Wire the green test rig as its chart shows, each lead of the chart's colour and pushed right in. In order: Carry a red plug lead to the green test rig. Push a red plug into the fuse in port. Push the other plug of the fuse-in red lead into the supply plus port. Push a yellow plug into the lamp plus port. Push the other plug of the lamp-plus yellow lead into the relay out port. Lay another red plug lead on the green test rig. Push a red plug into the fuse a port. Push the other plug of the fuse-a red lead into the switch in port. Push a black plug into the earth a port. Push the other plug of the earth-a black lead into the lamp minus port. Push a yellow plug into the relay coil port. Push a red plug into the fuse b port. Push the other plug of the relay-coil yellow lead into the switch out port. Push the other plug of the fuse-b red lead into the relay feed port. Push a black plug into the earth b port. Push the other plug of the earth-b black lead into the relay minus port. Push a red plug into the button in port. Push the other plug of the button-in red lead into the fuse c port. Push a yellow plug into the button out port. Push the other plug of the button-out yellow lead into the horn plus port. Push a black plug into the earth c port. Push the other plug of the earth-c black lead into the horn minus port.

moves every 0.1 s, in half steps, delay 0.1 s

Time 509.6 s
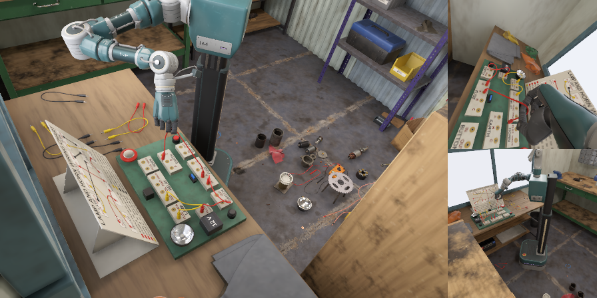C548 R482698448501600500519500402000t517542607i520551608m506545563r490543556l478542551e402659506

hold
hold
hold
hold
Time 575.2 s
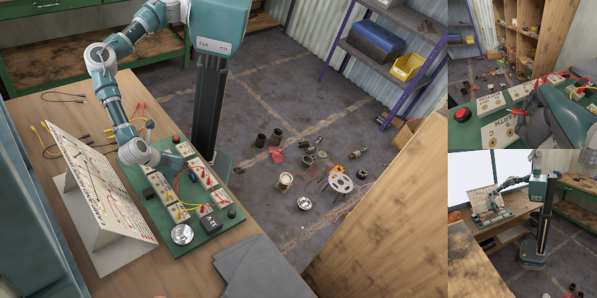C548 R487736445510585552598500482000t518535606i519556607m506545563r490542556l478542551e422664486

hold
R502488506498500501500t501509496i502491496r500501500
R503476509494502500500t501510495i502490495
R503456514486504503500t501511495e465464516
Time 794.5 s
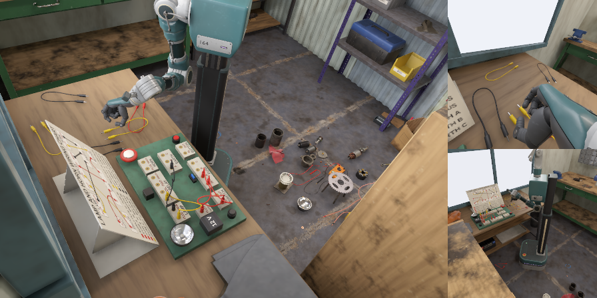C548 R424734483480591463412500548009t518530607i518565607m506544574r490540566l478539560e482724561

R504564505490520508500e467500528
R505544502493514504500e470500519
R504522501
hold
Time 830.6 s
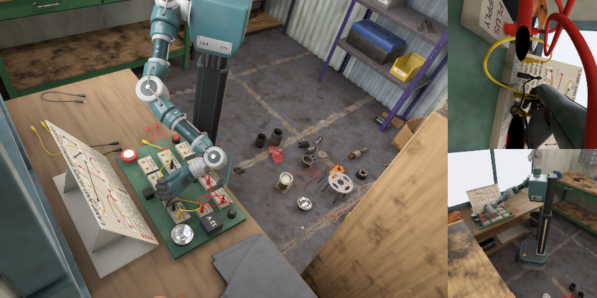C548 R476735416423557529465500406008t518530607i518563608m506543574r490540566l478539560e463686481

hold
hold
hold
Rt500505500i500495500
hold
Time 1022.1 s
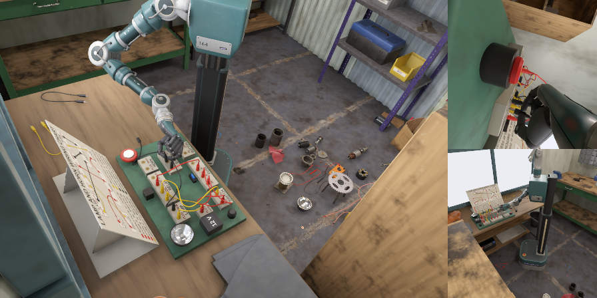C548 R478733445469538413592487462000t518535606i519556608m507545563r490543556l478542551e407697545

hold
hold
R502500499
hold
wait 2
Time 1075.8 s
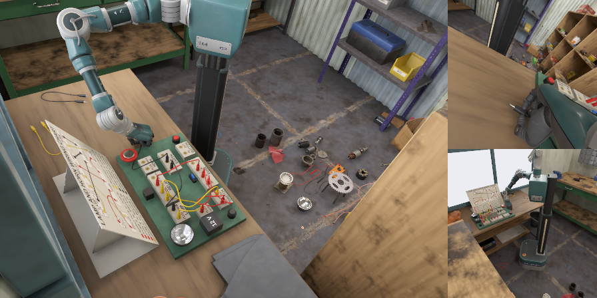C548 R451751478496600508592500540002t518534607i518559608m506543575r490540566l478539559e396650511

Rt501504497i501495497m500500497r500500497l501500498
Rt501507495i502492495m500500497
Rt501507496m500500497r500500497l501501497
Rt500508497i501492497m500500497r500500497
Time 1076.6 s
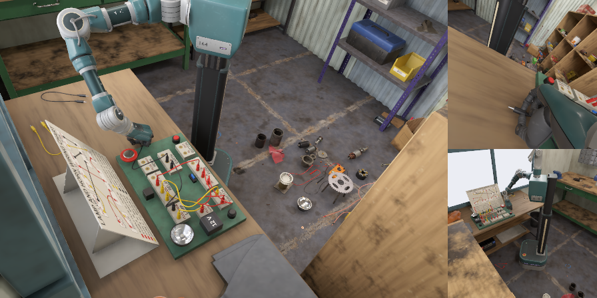C548 R451751478496600508592500540000t517535605i519557608m506543568r490540560l479540554e396650511

Rm500500497r500501497l500501498
hold
hold
R501490502i501492495m500501498r500501499l500501499
R501478504
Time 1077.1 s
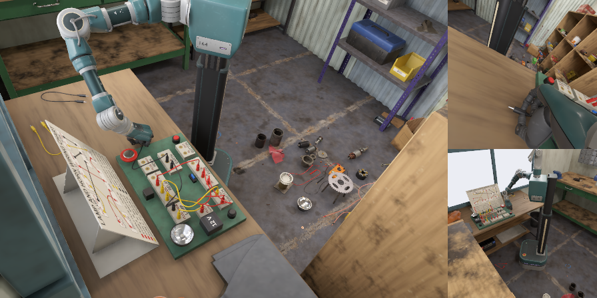C548 R451751478496600508592500540000t517535605i519557608m506543564r490541557l479541552e396650511

R501462504
R501450504503500501500m500501499r499501499
R504442499508502504500
R509436495512502504500
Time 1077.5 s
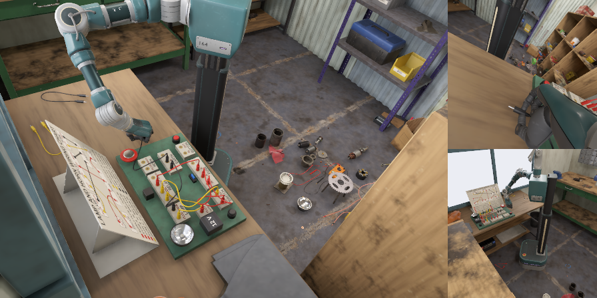C548 R450743479496600509592500540001t517535605i519557607m506545562r490542556l478542551e395645514

R512432492515502506500
R512432492515502506500
R510434492513502506500
R509438490512502504500
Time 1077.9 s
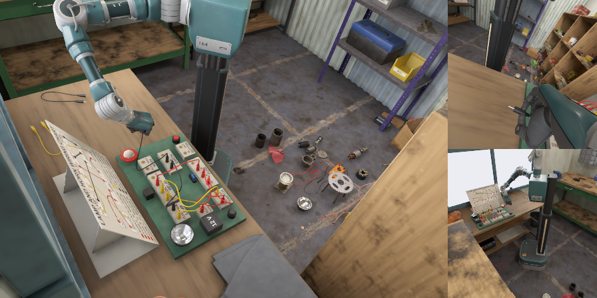C548 R452731477493598517592500539001t517535605i519557607m506545562r490542556l478542551e395641512

R511438488512502504500
R511436483510502505500
R514432480510502505500
R518430477510504503500
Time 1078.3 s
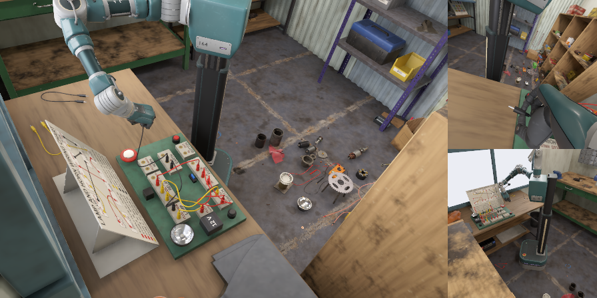C548 R453718475490596525593500537001t517535605i519557607m506545562r490542556l478542551e397636510

R521432474510504503500
R523434475510504503500e521468474
R523436475510504503500
R524440477510502503500
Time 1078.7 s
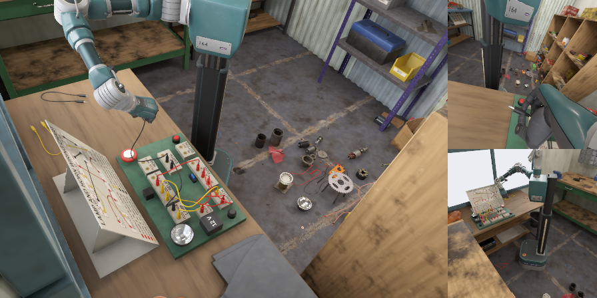C548 R457702469489594533594499535001t517535605i519557607m506545562r490542556l478542551e401628504

R527448474510502503500
R530452469508504506500
R531458466508504504500
R531464468505504502500
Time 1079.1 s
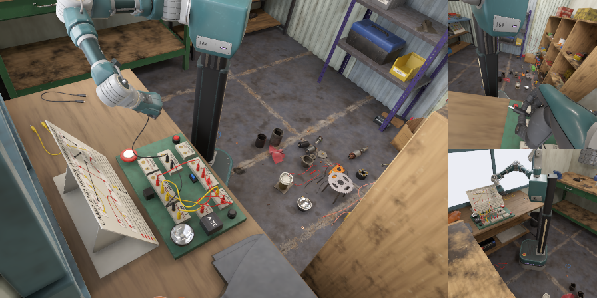C548 R462692464487592538594500533001t517535605i519557607m506545562r490542556l478542551e405625499

R532468464497504499500
R534470457489506498500
R541472448486506496500
R546476444486506496500
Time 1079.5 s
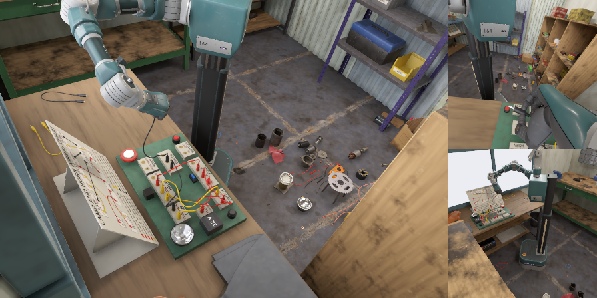C548 R468686456488592537595500530001t517535605i519557607m506545562r490542556l478542551e411623494

R550476441486506496500
R543476441486506496500
R536478445486506496500
R529484450486506496500
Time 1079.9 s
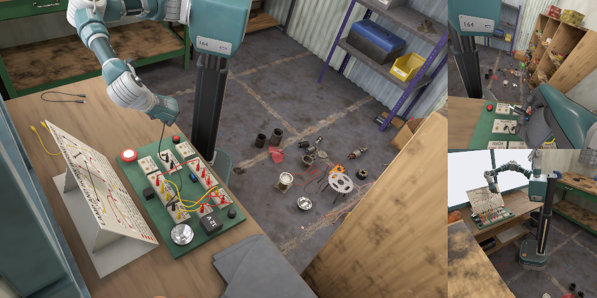C548 R477681443492595529597500526001t517535605i519557607m506545562r490542556l478542551e418621488

R521490457484506497500
R513496464482504496500
R504502473475504496500
R497508480471504495500
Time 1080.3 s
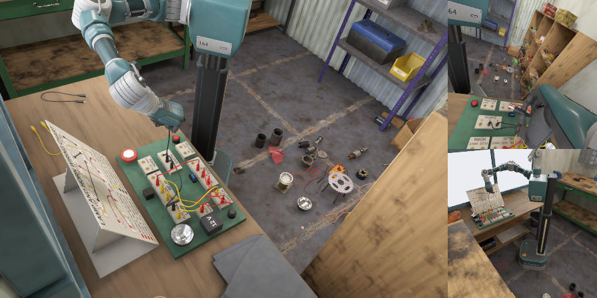C548 R482679433496598519598500522001t517535605i519557607m506545562r490542556l478542551e421621485

R496516482466504495500
R495526480466504495500
R495534480468504494500e474514522
R494538481468504494500
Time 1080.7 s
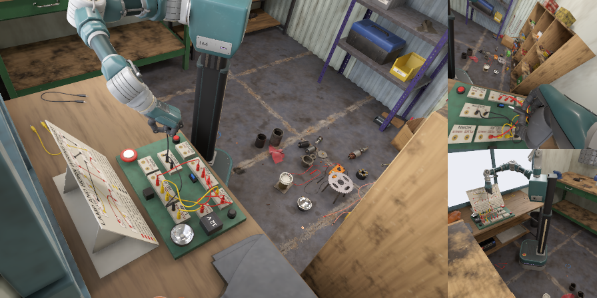C548 R481682428500600497598501519001t517535605i519557607m506545562r490542556l478542551e416622489

R494542483466502495500t503508497r500501500
R495544485466502493500
R494546489466504493500
R496546493468504494500
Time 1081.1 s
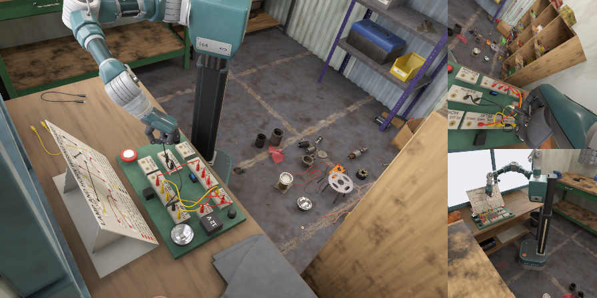C548 R479691423504597475599501517001t518535606i519557607m506545562r490543556l478542551e410626494

R495546498468504494500
R494546502466502495500
R490548508466502495500
R488548508467502496500
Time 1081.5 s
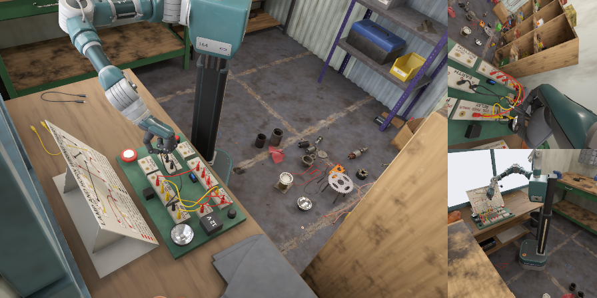C548 R478700421507588453599500514001t519535606i519556607m506545562r490543556l478542551e404633499

R485552511467502496500
R484552514467502496500
R483554518466502495500
R484554520466504495500
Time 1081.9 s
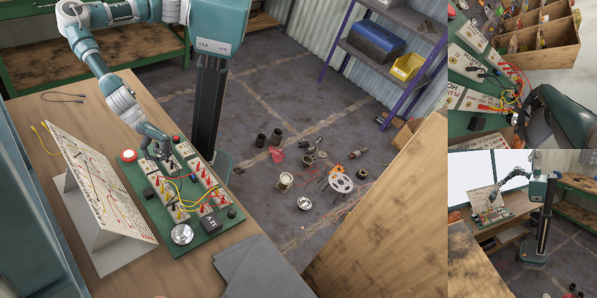C548 R474710422508575434599500513001t519535606i519556607m506545562r490543556l478542551e399642506

R485560524467504496500
R487560523469504496500
R491560518477504493500
R494556508485506493500t500508497i502492495
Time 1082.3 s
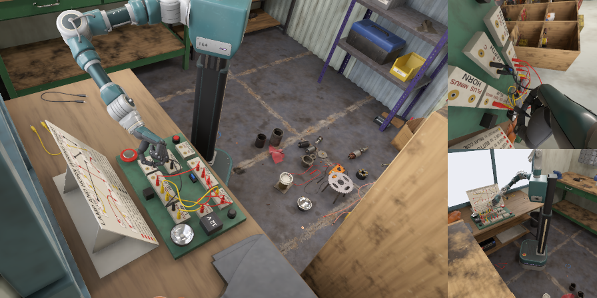C548 R470723426509555417599499510001t519535606i519556607m506545562r490543556l478542551e395665521

R501544504489506493500t500509496i502491496
R504530501494504494500
R503514501497502497500
R503504501
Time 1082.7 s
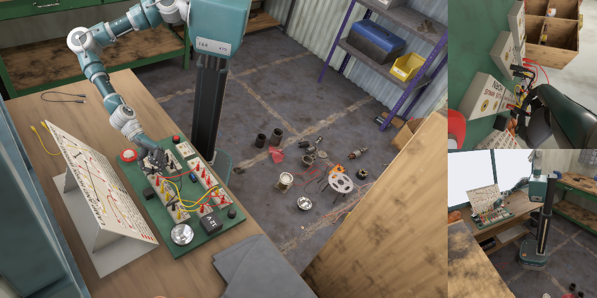C548 R470731426509550414600495507000t518535606i520556608m506545562r490543556l478542551e397677527

hold
hold
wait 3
R503500501498500501500
R504500501496500499500
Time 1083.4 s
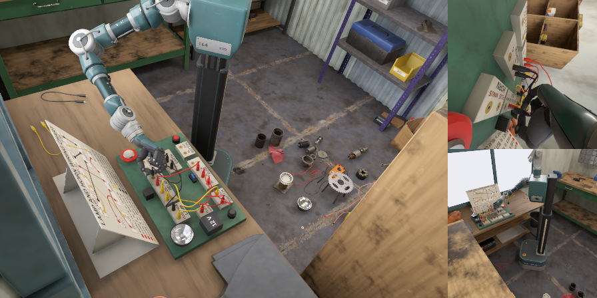C548 R469731426509549414600495507000t518535606i520556608m506545562r490543556l478542551e398678527

R505502502494500500500
R506502500492500501500
hold
hold
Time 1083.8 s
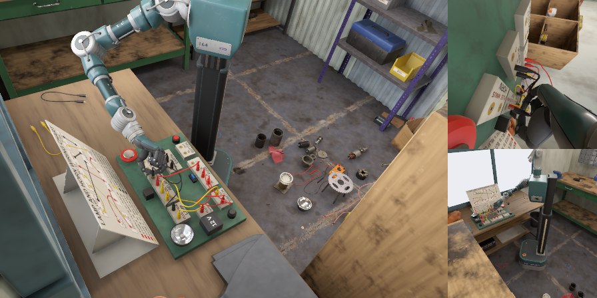C548 R470732426509546412600495507000t518535606i520556608m506545562r490543556l478542551e399682529

hold
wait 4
R503500503
hold
R503502501
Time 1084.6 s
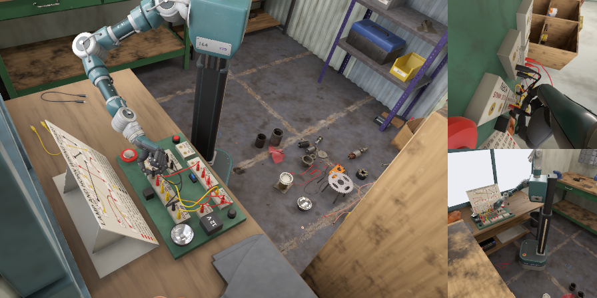C548 R470732426508545411600495507000t518535606i520556608m506545562r490543556l478542551e400683530

hold
R504502501
hold
R503502503
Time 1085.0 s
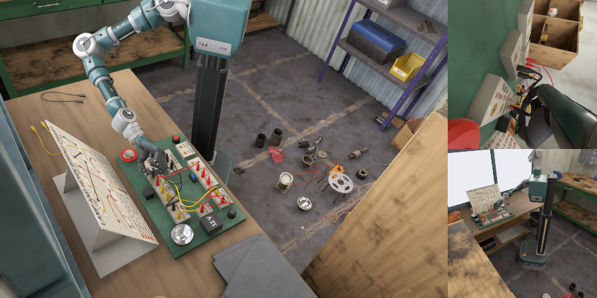C548 R470732425509545411600495507000t518535606i520556608m506545562r490543556l478542551e400683530

hold
R501502502
R503502501
R503504501
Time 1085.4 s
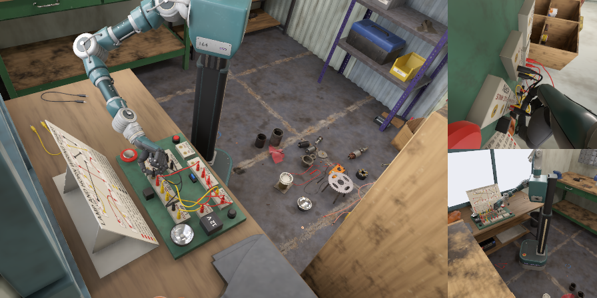C548 R470733426508545411600495507000t517535606i520556608m506545562r490543556l478542551e400684530

hold
R503502501
hold
R503502501
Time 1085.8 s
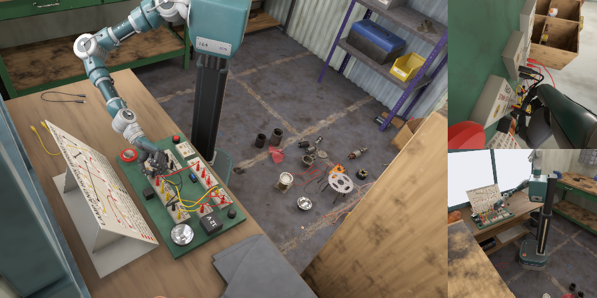C548 R470733426508545411600495507000t517535606i520556608m506545562r490543556l478542551e400684530

R503498501
hold
hold
hold
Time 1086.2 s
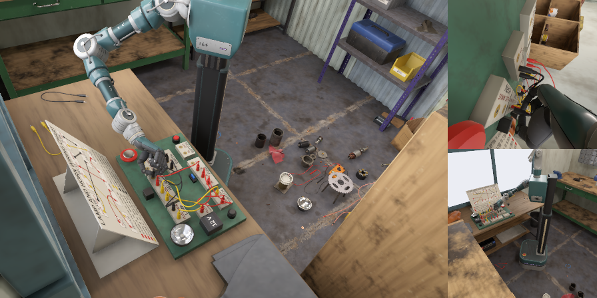C548 R470733426508545411600495507000t517535606i520556608m506545562r490543556l478542551e400684530

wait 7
R503500503
hold
R503502503
R501502504
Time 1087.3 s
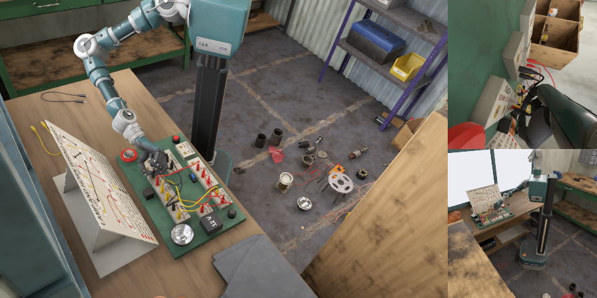C548 R470733426509545411600495507000t517535606i520556608m506545562r490543556l478542551e400684530

R501502504
R499502504
hold
hold
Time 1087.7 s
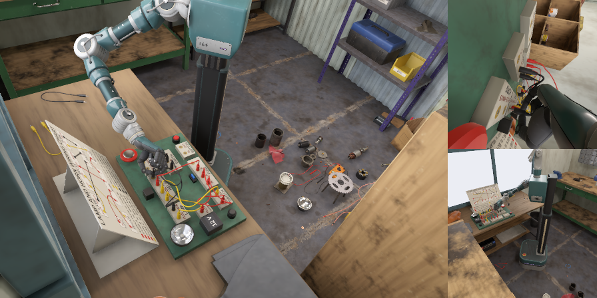C548 R470734426509545411600495507000t517535606i520556608m506545562r490543556l478542551e400684531

hold
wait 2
R503504501t502513493i501487492m500500501
Rt503514493i502486492
hold
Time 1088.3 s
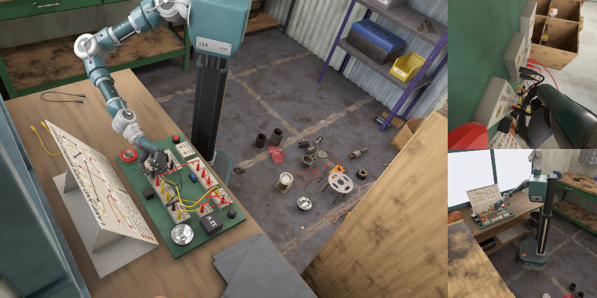C548 R470734426509545411600495507000t517536606i520556608m506545562r490543556l478542551e400684531

Rt503514493
hold
hold
hold
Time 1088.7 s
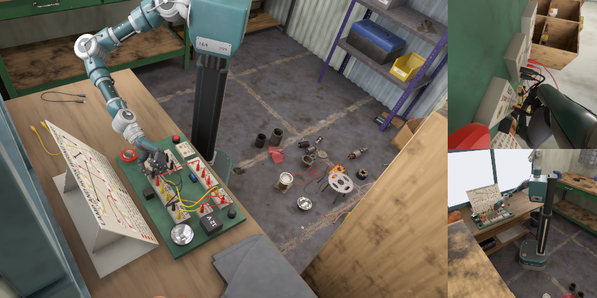C548 R470734426508545411600495507000t516536605i519556608m506545563r490543556l478542551e400685531

R501504502t503515492i503485491
R501506502
hold
hold
hold
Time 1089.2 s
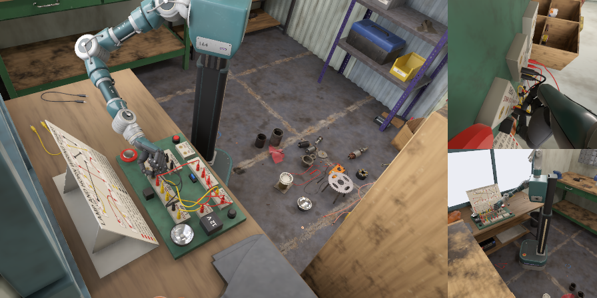C548 R470735426509545411600495507000t516536605i519556608m506545563r490543556l478542551e401685531

hold
hold
R503504501
R504506501
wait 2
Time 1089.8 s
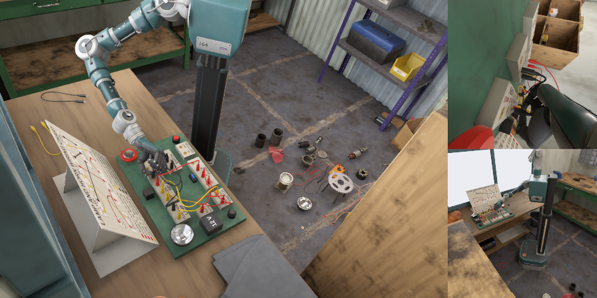C548 R470735426508545411600495507000t516536605i519556608m506545563r490543556l478542551e401686531

hold
hold
hold
R503506501
R503508501
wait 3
